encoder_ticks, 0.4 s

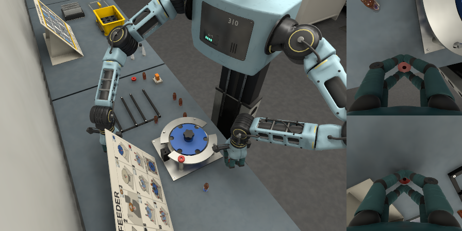R joints 59 28 -88 60 -109 65 2, 527 -196 877, 0 1 -100, -82 -57 -1, 0, tips 19 -2 130, 19 6 131, -19 3 130, -19 -5 130. L joints 40 67 -92 132 41 -70 129, 252 213 917, 0 0 -100, -58 -81 0, 0, tips 19 5 130, 19 -7 130, -19 -6 130, -19 6 130. Torso joints 876. Base. Camera 742 396 1753, -46 -47 -76, -70 71 -2
2715,2364,1045,2735,813,2789,2067,0,19,-2,130,19,6,131,-19,3,130,-19,-5,130,2507,2807,998,3548,2512,1253,3517,0,19,5,130,19,-7,130,-19,-6,130,-19,6,130,876,0,0,2048

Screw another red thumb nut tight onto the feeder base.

2715,2363,1046,2733,813,2788,2066,0,19,4,127,19,-6,125,-19,-7,125,-19,6,125,2565,2664,1016,3609,2559,1080,3621,0,19,-2,127,19,5,125,-19,5,125,-19,-5,125,877,0,0,2048
